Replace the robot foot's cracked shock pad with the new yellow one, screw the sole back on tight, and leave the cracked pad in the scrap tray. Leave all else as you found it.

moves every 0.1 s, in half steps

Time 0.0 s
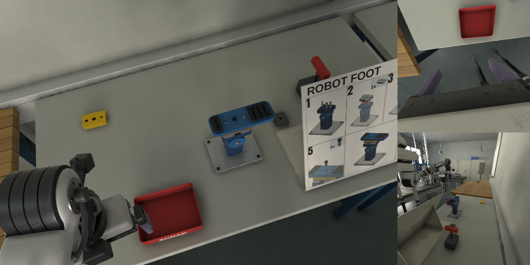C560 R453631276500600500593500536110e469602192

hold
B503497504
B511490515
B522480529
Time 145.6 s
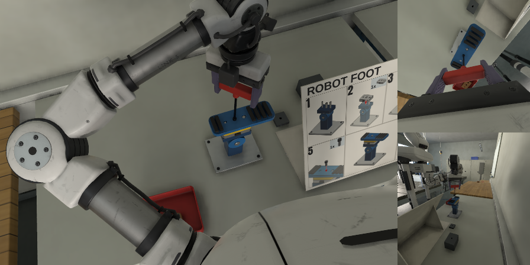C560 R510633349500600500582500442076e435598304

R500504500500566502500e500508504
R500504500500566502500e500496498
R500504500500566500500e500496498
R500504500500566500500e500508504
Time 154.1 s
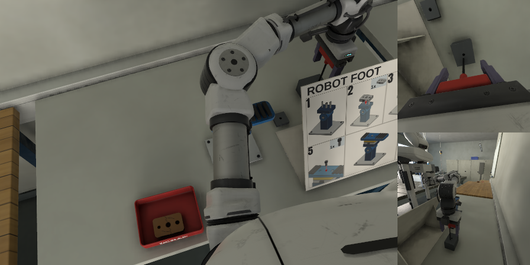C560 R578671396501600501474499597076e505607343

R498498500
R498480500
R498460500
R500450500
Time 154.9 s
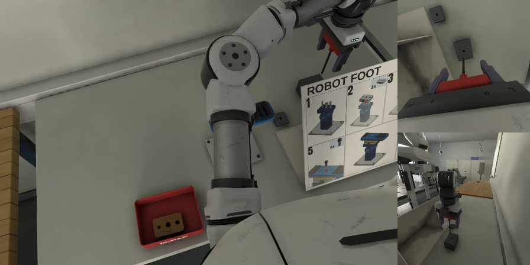C560 R578659396501600500474500597076e505601342

hold
hold
hold
hold
R502516500
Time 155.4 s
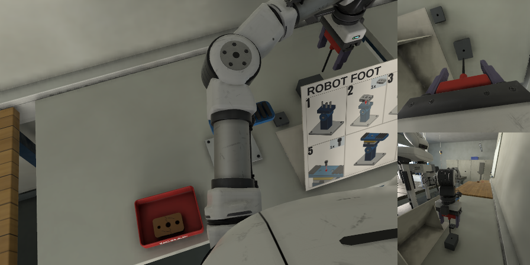C560 R578658396501600500474500597076e506600341

R504530500
R504532500
R502526500
R500530500
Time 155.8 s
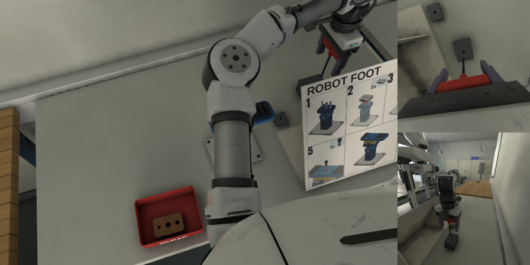C560 R579664396500600500474500597076e506603342

R498536502
R500540502
R502542500e498514502
R500534500
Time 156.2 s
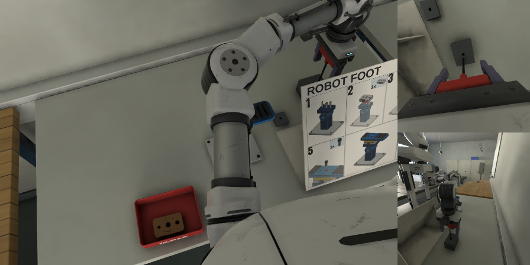C560 R579671397501600501474499597076e505607343

R500528500
R500530500
hold
hold
hold
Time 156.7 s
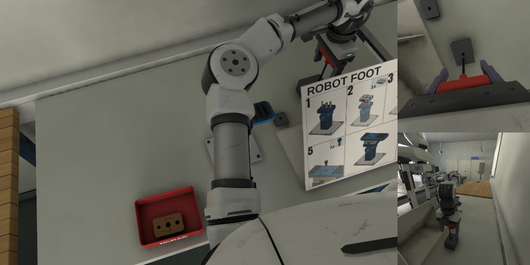C560 R579671397501600501474499597076e505607343

R498516500
R498504500
R494490499
R492476501
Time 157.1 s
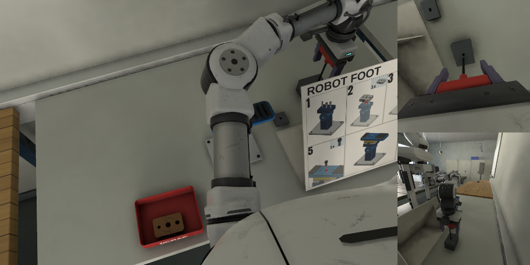C560 R578670397500600500474500597075e505607343

R488470501
R484478499
R488490499
hold
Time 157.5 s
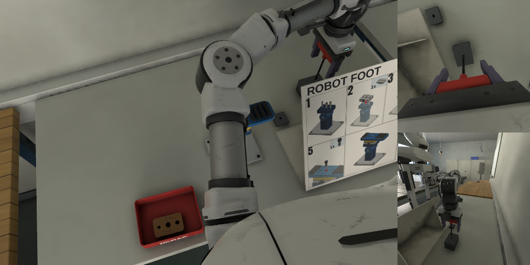C560 R576666397501600500474500597075e503605343

hold
hold
hold
R500510500
R500520500
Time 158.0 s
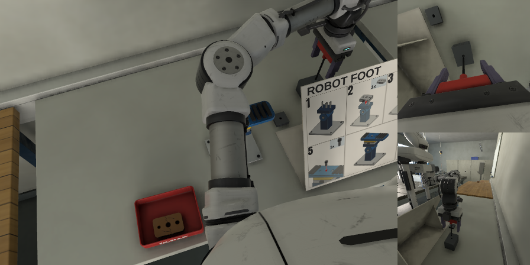C560 R576667397500600500474500597075e503605343

R500524500e498504500
R500518498
R502514498
R500514500
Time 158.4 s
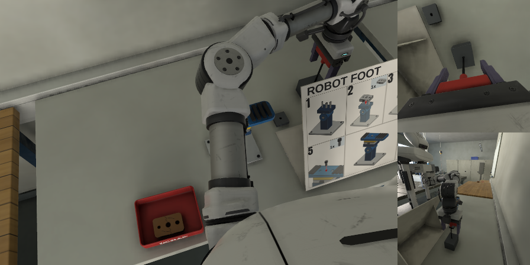C560 R576671396500600500474500597075e503606343

R500514500
R500512500
hold
R500502500
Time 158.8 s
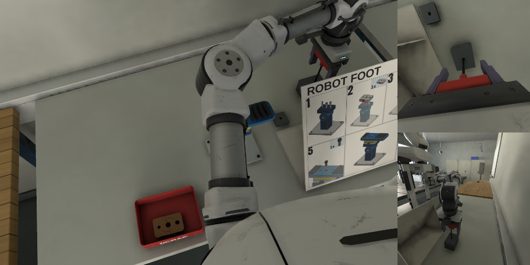C560 R576673396500600500474500597075e503607343

hold
hold
R500514500
R502528500
R502536500
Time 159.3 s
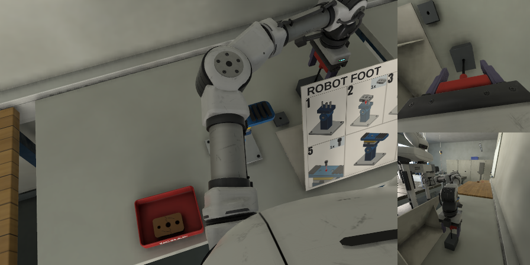C560 R576676396500600500474500597075e503609344

R500536500
R500528500
R500520500
R500510500
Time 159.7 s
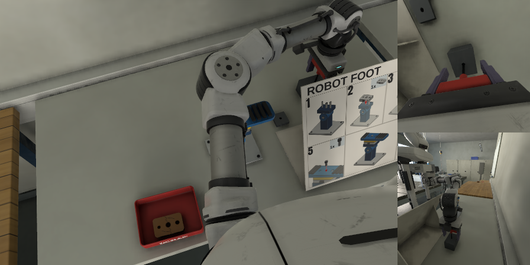C560 R576682396500600500474500597075e503612344

hold
hold
R500502500500500500527
hold
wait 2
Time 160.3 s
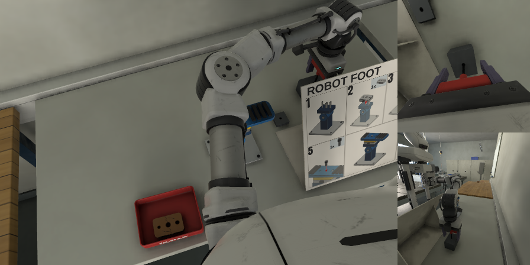C560 R576683396500600501474499597076e502613344

hold
hold
hold
hold
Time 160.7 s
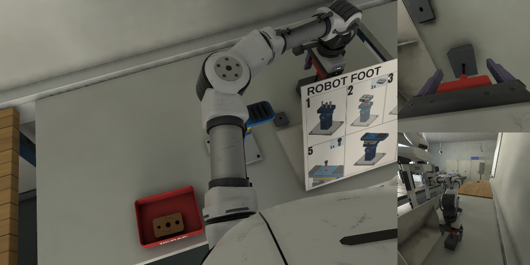C560 R576683396500600501474500597102e502613344

R500488500e502488498
R502466500e502478496
R502438500e503468494
R500414500e503460492
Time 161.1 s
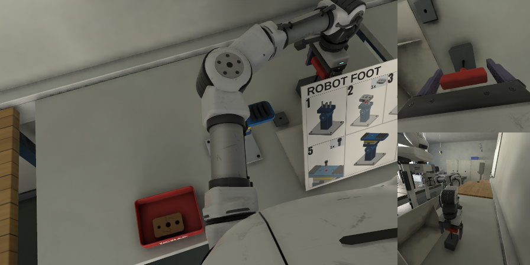C560 R576676396501600501474500597102e503609343

R500402500500500500508e505454490
R500398500e507454489
R500400500e511454487
R500402500
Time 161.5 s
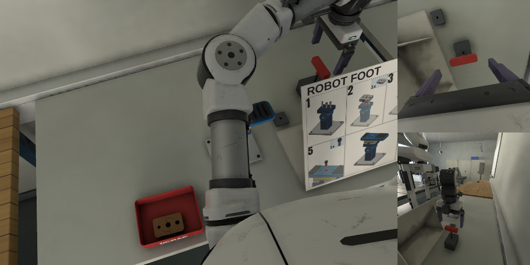C560 R576655397501600501474499597110e504599341

R502414500
R500438500
R498464500
R500484500
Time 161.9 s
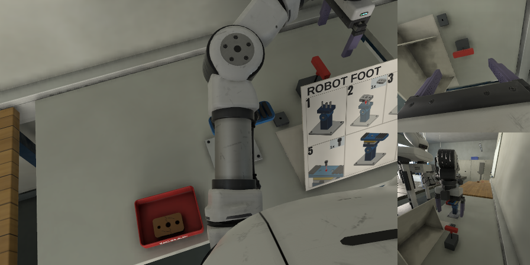C560 R576641397501600501474499597110e506594339

hold
hold
hold
hold
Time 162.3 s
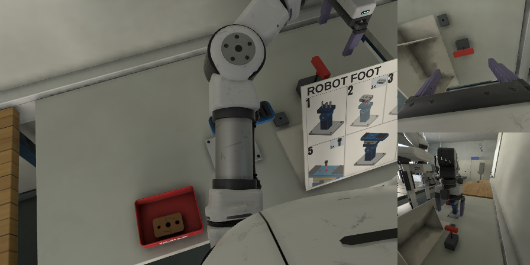C560 R576640396501600501474500597110e507593339

hold
hold
hold
hold
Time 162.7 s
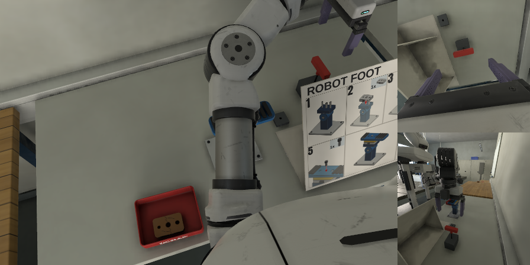C560 R576640396501600501474500597110e507594339

hold
hold
hold
hold
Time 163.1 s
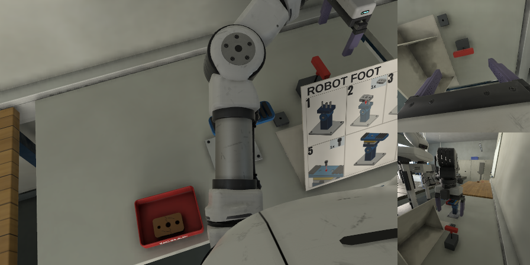C560 R576640396501600501474500597110e507594339

done
